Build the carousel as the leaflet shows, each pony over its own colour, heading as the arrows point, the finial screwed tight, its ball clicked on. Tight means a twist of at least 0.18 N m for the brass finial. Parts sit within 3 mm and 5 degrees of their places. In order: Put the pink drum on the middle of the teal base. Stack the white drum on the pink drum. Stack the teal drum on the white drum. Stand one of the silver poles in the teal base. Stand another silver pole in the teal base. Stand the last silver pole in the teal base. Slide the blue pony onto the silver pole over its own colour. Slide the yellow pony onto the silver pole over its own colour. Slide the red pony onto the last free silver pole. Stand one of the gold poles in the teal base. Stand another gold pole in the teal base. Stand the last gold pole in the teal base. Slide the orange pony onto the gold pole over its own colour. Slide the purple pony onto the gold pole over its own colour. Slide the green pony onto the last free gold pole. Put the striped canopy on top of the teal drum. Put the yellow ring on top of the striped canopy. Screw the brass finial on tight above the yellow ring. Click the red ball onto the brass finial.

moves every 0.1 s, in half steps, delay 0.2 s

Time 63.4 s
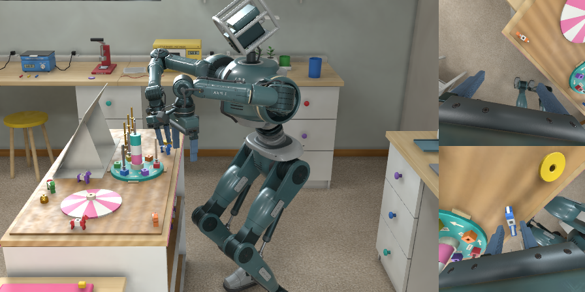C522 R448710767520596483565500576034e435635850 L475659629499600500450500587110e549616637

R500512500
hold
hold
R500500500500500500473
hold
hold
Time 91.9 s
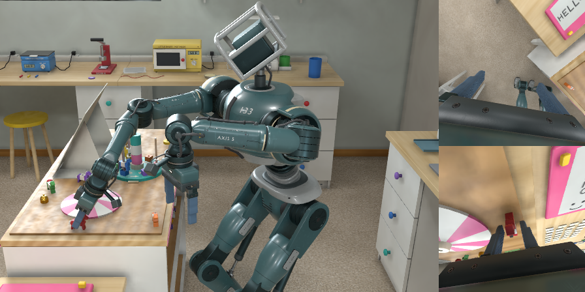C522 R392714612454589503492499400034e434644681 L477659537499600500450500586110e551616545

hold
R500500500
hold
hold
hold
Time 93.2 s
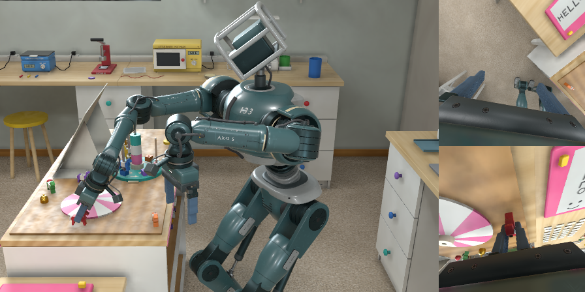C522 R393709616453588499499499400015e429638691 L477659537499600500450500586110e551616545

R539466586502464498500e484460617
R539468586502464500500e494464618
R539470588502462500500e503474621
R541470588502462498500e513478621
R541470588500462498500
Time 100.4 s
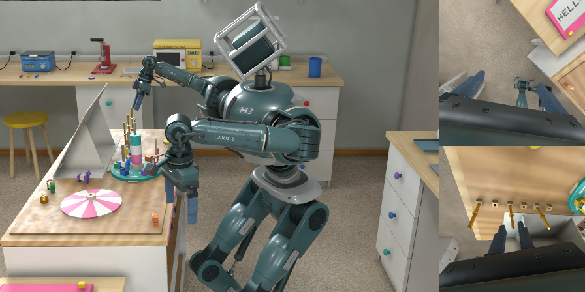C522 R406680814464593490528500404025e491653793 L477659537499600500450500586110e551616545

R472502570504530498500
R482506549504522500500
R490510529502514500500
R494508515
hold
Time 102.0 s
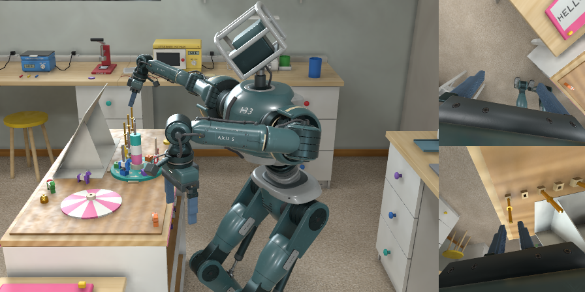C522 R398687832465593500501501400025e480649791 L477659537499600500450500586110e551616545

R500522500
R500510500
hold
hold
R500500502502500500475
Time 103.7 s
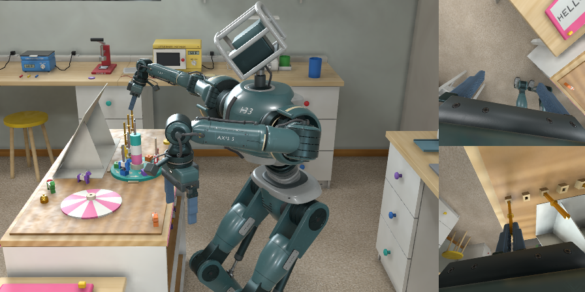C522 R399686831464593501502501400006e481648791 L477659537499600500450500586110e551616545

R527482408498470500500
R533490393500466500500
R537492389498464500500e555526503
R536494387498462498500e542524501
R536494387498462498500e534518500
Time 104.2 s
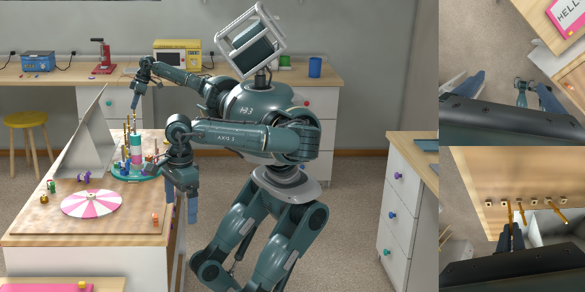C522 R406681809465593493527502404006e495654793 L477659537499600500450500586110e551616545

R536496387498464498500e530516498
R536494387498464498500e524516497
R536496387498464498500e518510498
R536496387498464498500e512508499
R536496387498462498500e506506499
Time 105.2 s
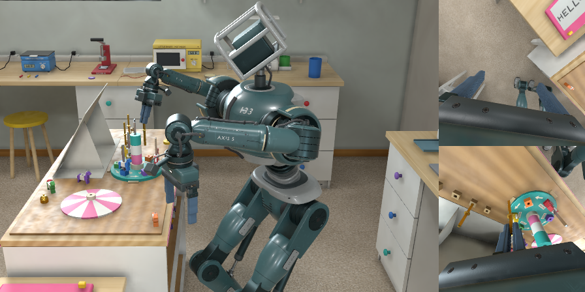C522 R426679751478594474579502439006e502659793 L477659537499600500450500586110e551616545

R516508448498482500500
R510510471498488500500
R504508487
hold
R500502498
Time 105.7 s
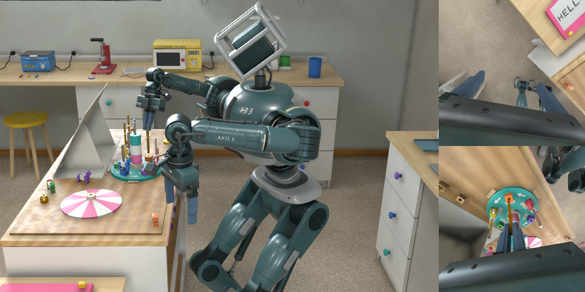C522 R431681739482594470587501451006e500659793 L477659537499600500450500586110e551616545

hold
R500500500
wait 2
R500506502502500500500
R500512502
R500516502502500500500
R500516502
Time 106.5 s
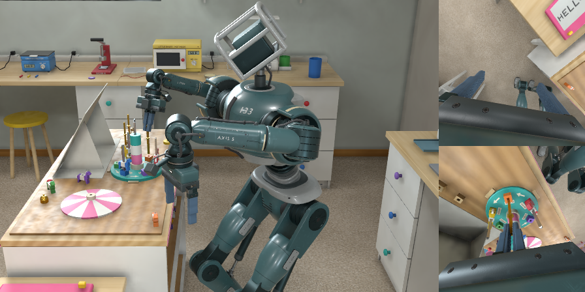C522 R431682739482594471587501451006e500658793 L477659537499600500450500586110e551616545

R500520500
R500524500
R498522502
R500516502e502506498
R500508502
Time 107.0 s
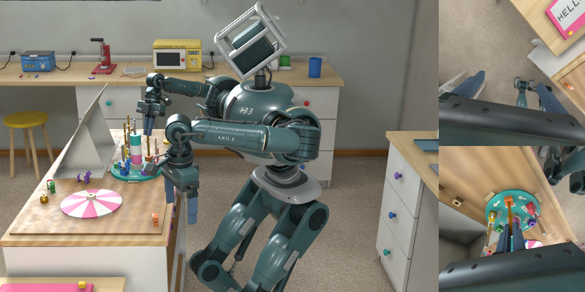C522 R430688740482594471587501451006e502658793 L477659537499600500450500586110e551616545

hold
hold
R500500500502500500518
hold
hold
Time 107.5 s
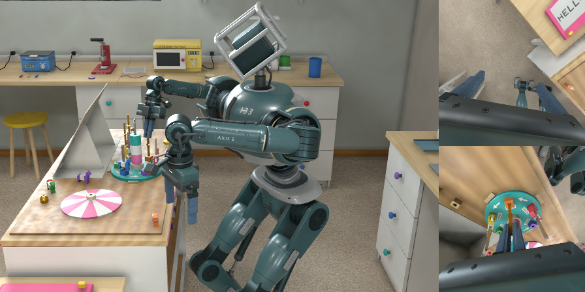C522 R430689740482594471587501451006e503659793 L477659537499600500450500586110e551616545

hold
R503494506
R510484517
R512474531
R509470543502496498500
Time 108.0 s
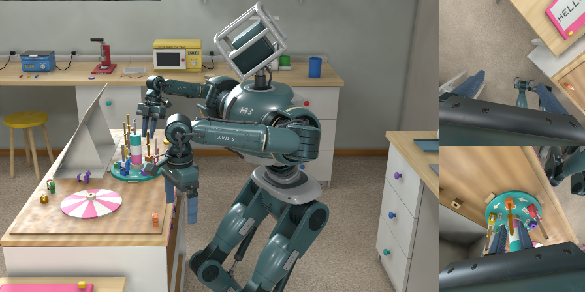C522 R431687741482594472587502451024e504659793 L477659537499600500450500586110e551616545

R495476559505490495500e494496501
R476484580509484495500e480478504
R457488594513478494500e467460508
R452492599515478494500e463446509
R447494597515478494500e456448505
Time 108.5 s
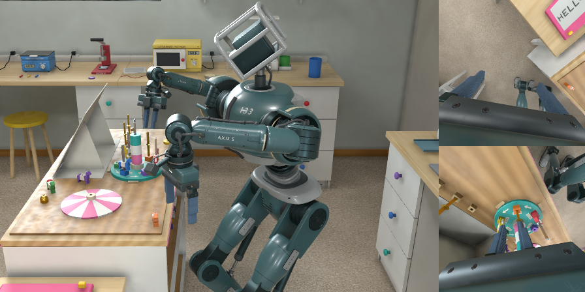C522 R429682756487596475591501459024e502655793 L477659537499600500450500586110e551616545

R447496597518478496500
R445496597518476496500
R445498597518476496500
R445498595516478498500
R447500595516478498500e440488485
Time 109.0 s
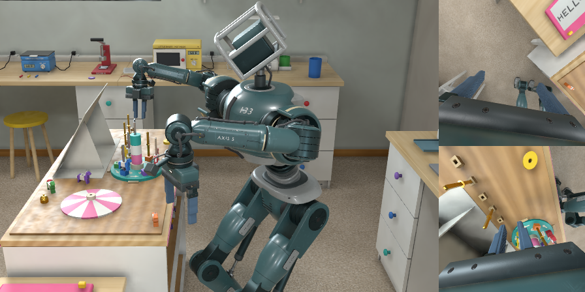C522 R415680781496599487598501479024e488645793 L477659537499600500450500586110e551616545

R452502586516480500500
R458504572514484500500
R470506552512488501500
R480510533508492501500
R488510520506496501500
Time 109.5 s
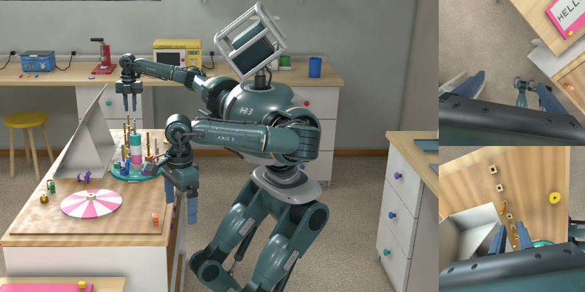C522 R402681803499600498600500496024e475642790 L477659537499600500450500586110e551616545

hold
hold
R500500500500500500500
hold
hold
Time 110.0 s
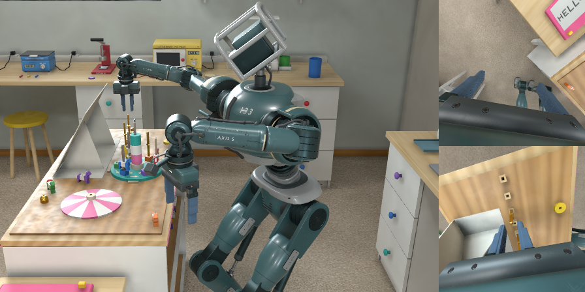C522 R400682806499600501600501499024e473642789 L477659537499600500450500586110e551616545

hold
R498516500500498500500
R498532500
R500540500500496500500
R500538500
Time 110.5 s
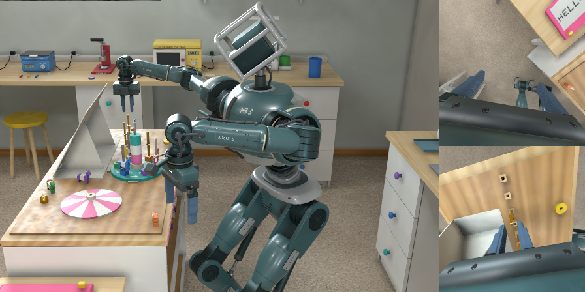C522 R400686806499600501600501500024e474642789 L477659537499600500450500586110e551616545

R500530500
R498520500498498500500
R498510500
hold
hold
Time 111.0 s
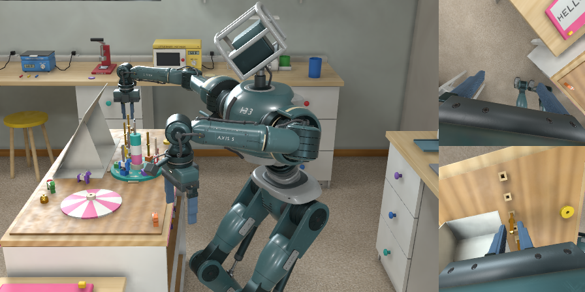C522 R400692806499600500600501502024e474642789 L477659537499600500450500586110e551616545

R500500500500500500476
hold
hold
hold
hold
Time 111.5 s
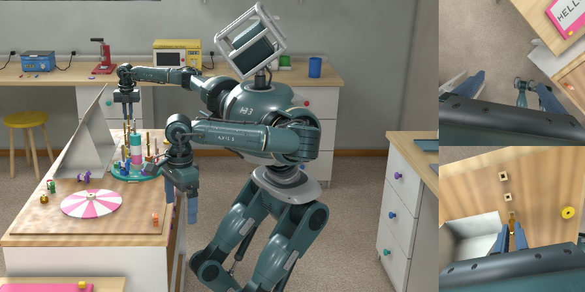C522 R400693806499600500600501502007e474642789 L477659537499600500450500586110e551616545

hold
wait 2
R500482498
R500460498
R499432492
R494414483
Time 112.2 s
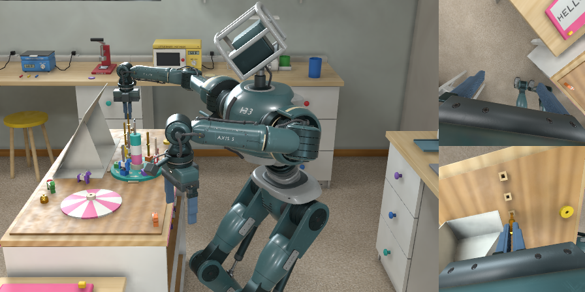C522 R400689806499600500600501502006e474641789 L477659537499600500450500586110e551616545

R485410462
R476420436
R467442415
R464462402
R467482393
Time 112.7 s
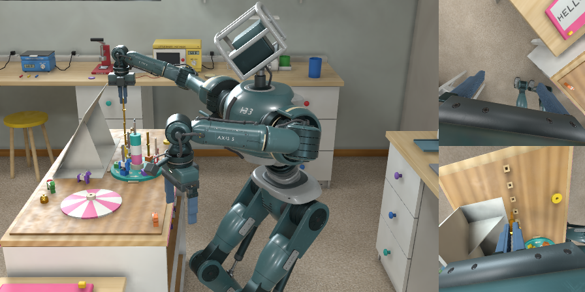C522 R396668793499600500600501502006e467640786 L477659537499600500450500586110e551616545

R472494391
R482500389
R492502386
R504502387
R512504386
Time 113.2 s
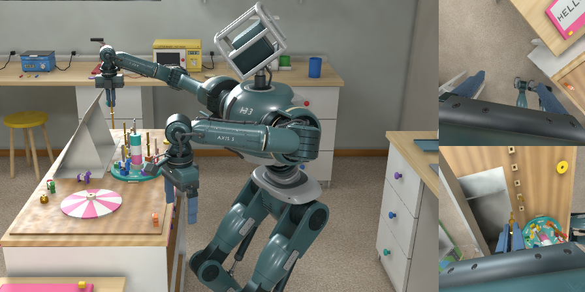C522 R390666765499600501600501502006e459639782 L477659537499600500450500586110e551616545

R521506389
R529512392
R536522397
R536532403e489496491
R531544424
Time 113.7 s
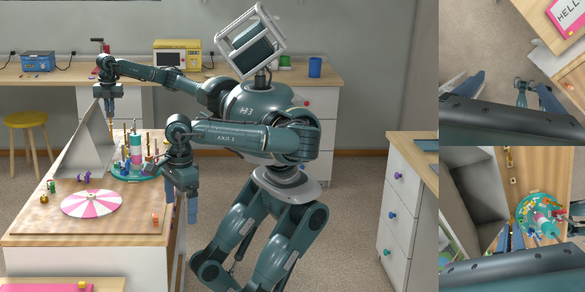C522 R397669736499600500600501502006e455640778 L477659537499600500450500586110e551616545

R524552447
R513548472
R505536489
R500518498
hold
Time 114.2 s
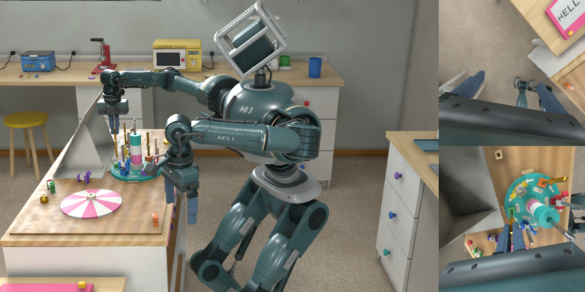C522 R402681723499600499600501502006e454640778 L477659537499600500450500586110e551616545

R500500502
hold
hold
hold
R500508500
R498516500500502502500
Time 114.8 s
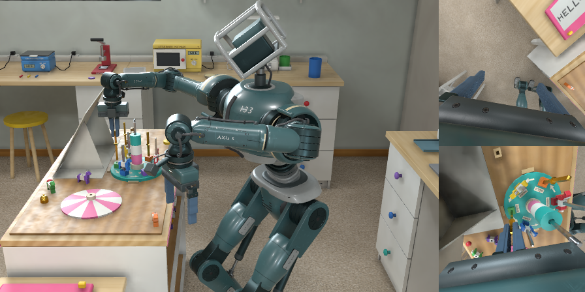C522 R402681723499600499600501502006e454640778 L477659537499600500450500586110e551616545

R498520500
R500518500500500500500
R502522500
R500524500
R500520500
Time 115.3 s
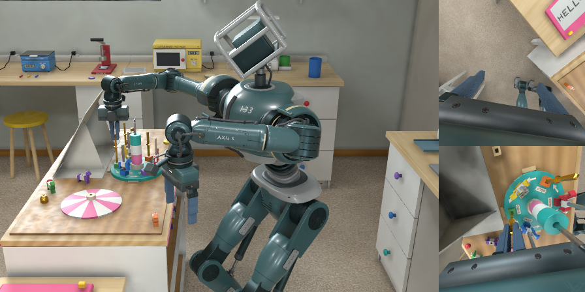C522 R402686723499600499600501501006e455641778 L477659537499600500450500586110e551616545

R500514500
R500508500
hold
hold
R500500498500500500518
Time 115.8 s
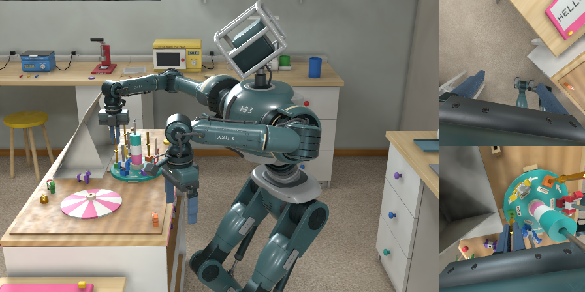C522 R402689723499600499600501501006e455641779 L477659537499600500450500586110e551616545

hold
hold
hold
hold
hold
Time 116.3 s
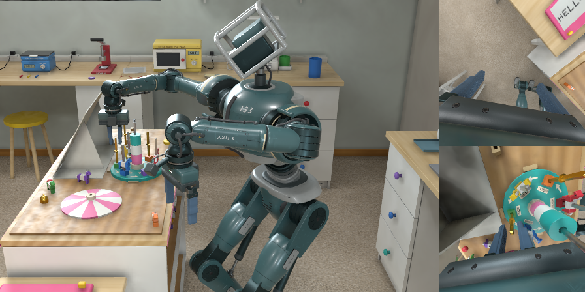C522 R402689723499600499600501501024e455641778 L477659537499600500450500586110e551616545

R500490500
R500474500
R499460506
R500456516
R499464542
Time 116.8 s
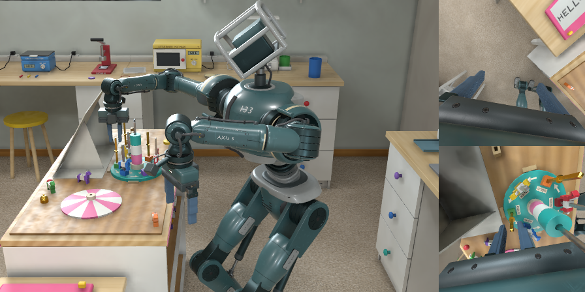C522 R402684724499600499600501502024e455640778 L477659537499600500450500586110e551616545

R499478577
R500492603
R501498609
R499500609
R499502607
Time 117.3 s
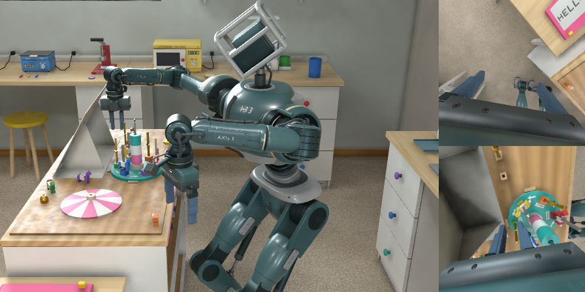C522 R402680743499600499600501501024e465638785 L477659537499600500450500586110e551616545

R499506607
R500508603e530500514
R501508593
R499510577
R499512557502502500500
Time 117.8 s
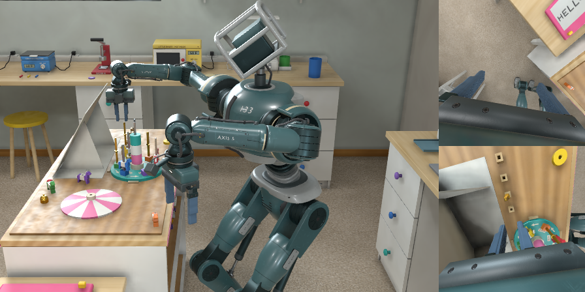C522 R401681770499600499600501502024e474637789 L477659537499600500450500586110e551616545

R500512534
R500510518
hold
hold
hold
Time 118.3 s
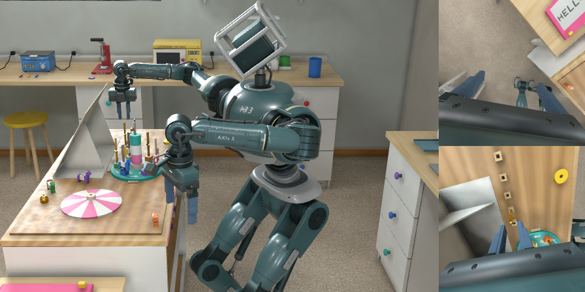C522 R401683779499600500600501501024e476637790 L477659537499600500450500586110e551616545

R500500500
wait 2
R500514500
R498528500500498500500
R498538500
R498538500
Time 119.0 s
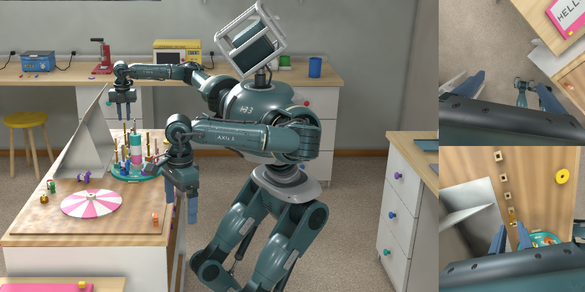C522 R401686779499600500600501501024e476636790 L477659537499600500450500586110e551616545

R500528500
R500518500
R500510500
R500504500
hold
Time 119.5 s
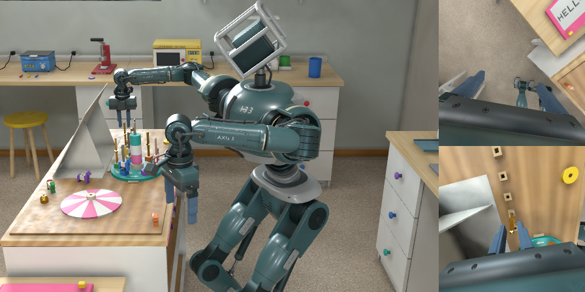C522 R401693779499600500600501502024e476636790 L477659537499600500450500586110e551616545

R500498500498498500476
R500500500
R500500500500500500500
hold
hold
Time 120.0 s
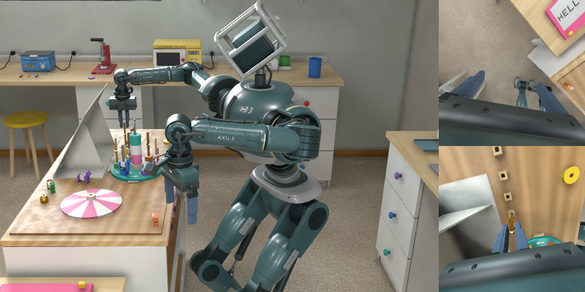C522 R401693779499600499600501502007e476636790 L477659537499600500450500586110e551616545

hold
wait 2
R500482500
R502460498
R509432491500496500500
R520416481500490500500e506504503
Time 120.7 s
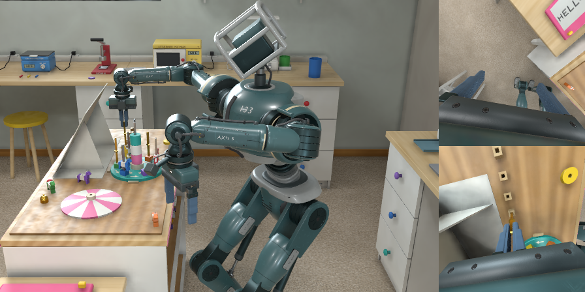C522 R401689779499600500600501502006e476636790 L477659537499600500450500586110e551616545

R538414465500488500500
R552422449498486498500
R565432436500486498500e527486507
R565440425500486498500e531470506
R567450419500486498500e525464503
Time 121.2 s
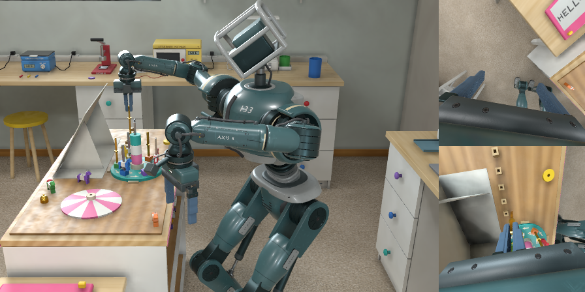C522 R411668769499600500599501513006e481635792 L477659537499600500450500586110e551616545

R562454412498486498500e518460500
R555456407498486500500e505460495
R546456402500484500500e487460490
R534458397500484498500e462464483
R526462396498486498500e443476477
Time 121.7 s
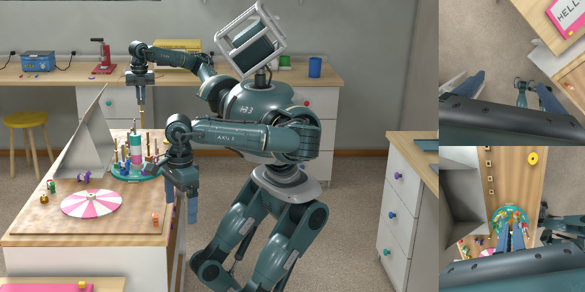C522 R428655744498600500596501527006e484625791 L477659537499600500450500586110e551616545

R517474411498488498500e433500476
R509486428498490498500e439506477
R504494437498492498500e459482477
R502500437498492500500e485444476
R501524425500490500500e490424469
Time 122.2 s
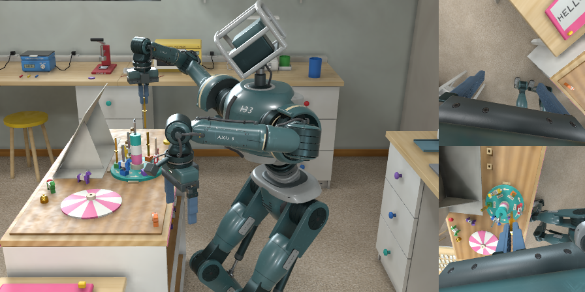C522 R431650726500600500594501535006e470622785 L477659537499600500450500586110e551616545

R498554418500488500500e479434464
R497584430498486500500e468470468
R498600452496486500500e470500482
R499598474498486500500e471518491
R499588488498488500500e477524497
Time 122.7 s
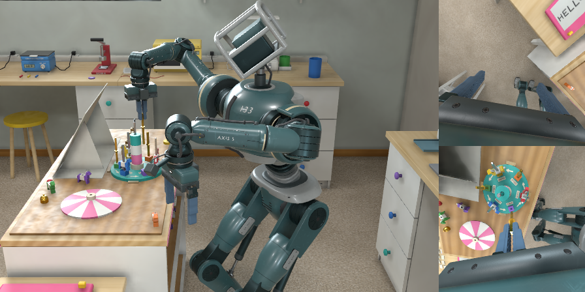C522 R432665709500600500589500545006e464609777 L477659537499600500450500586110e551616545

R499568494498492502500e486522502
R500550498500494500500e488516499
R500526500e492508497
R500510500e498504500
Re502498502
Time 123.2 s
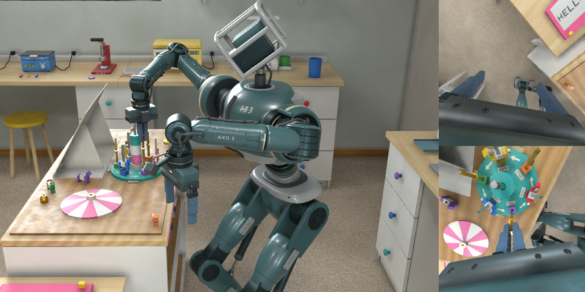C522 R432681707500600499586500551006e460614776 L477659537499600500450500586110e551616545

hold
hold
hold
R500512502498500500500
R500522502
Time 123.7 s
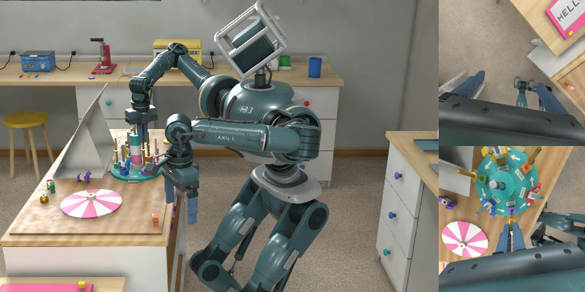C522 R432681707500600499586500551006e460613776 L477659537499600500450500586110e551616545

R500522502
R500518502
R502522500
R502526500
R500522502
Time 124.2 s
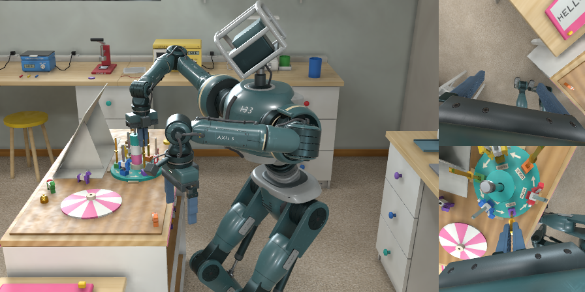C522 R432687707500600498586501551006e459616777 L477659537499600500450500586110e551616545

R500514500
hold
R500502500
hold
hold
